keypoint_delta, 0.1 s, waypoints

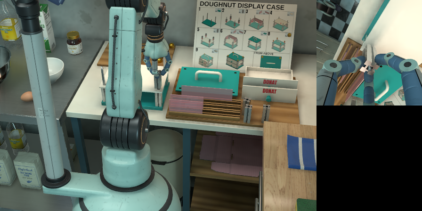R -33 922 1380, 2 100 4, 16 -4 99, 18, tips 0 -13 145, 17 10 146, -16 8 146. Base. Camera 1088, -2 61 79, 100 3 0

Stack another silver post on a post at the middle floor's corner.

R500504499502500517497501487t500506497i472494484m529494483 B500500500
